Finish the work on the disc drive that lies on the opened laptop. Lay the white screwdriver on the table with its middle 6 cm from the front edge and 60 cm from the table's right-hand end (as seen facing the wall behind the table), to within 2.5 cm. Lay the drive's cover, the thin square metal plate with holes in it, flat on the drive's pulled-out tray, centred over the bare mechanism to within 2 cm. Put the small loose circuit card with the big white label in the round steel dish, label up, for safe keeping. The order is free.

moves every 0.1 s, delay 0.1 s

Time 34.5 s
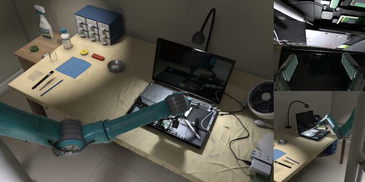C546 R555702427532570564407509536096

R504492484486487501460
R503493484486487502460
R502494484486488502460
R502496485486488501500
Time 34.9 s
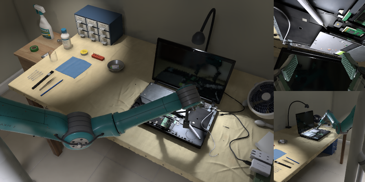C546 R557700421519582553402513515096

R503498485487488501500
R503499485486488501460
R503500484486488501467
R503500484486488501500
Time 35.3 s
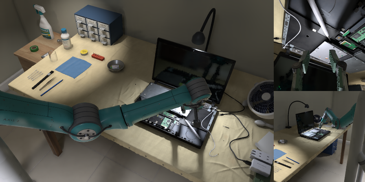C546 R559700414509592538401513494037

R503500483486488500500
R503499483486488500500
R503499483487489501500
R503498483487489501500
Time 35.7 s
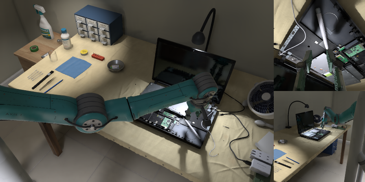C546 R561700407503598520404508474034

R502498483487489501500
R501498487489490500500
R501499491492493500500
R500499495495496500500
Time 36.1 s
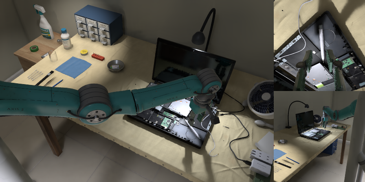C546 R562701400500600503409501458034

hold
hold
hold
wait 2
R498498500
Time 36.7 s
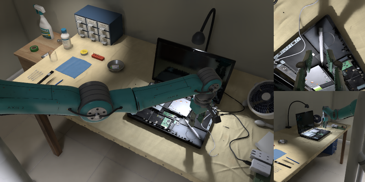C546 R562701400500600500410500456034

hold
R498499500
hold
hold
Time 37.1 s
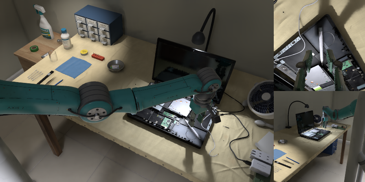C546 R562701400500600500410500456034

R497509499
R496520499500498500500
R496522498
R497516498
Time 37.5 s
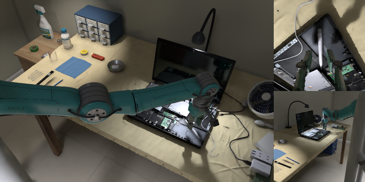C546 R561707400500600500411500455034

R497513499500499500500
R498510500
R499504500
hold
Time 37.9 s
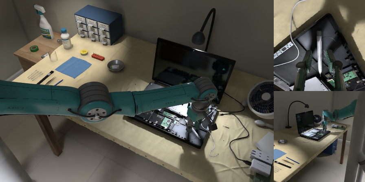C546 R561712400500600500411500454033

R497502499500500500474
hold
hold
hold
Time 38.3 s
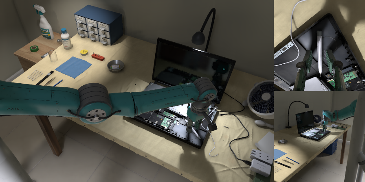C546 R561712400500600500411501454033

hold
hold
hold
hold
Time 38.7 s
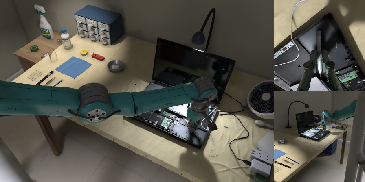C546 R561712400500600500411501454009

hold
hold
R497494499
R497485499
R499478499
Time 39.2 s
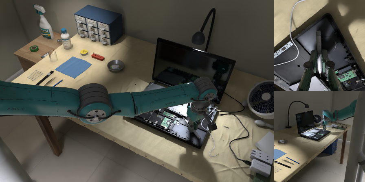C546 R560711399500600500411500454009

R500478499
R500486499
hold
hold
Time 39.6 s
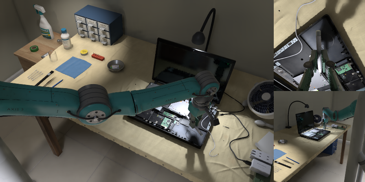C546 R561704399500600500411500454009

R496498488
R493498475499500499500
R489501464
R485501458498500499500
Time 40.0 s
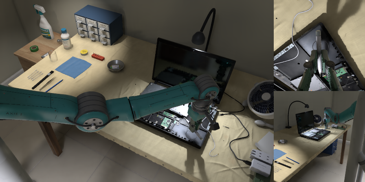C546 R559704392501600499411500454009

R484503455
R486506457498500499500
R490513464
R492520473498500500500
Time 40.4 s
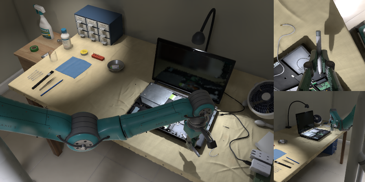C546 R553706374502600497411501454009

R494520482
R496517489
R498512494499500499500
R498509497
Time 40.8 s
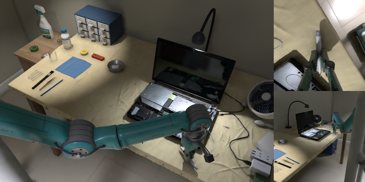C546 R552715367502600496411500454009

R499504499
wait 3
R499501499500500500521
hold
hold
